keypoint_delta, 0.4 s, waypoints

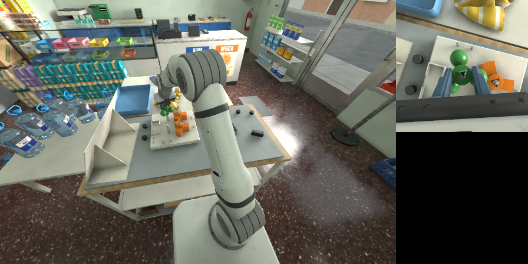R -206 503 672, -23 90 37, 86 1 52, 34. Base. Camera 678, 0 74 67, 100 0 0

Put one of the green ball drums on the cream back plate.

R500510499512501508490501494 B500500500
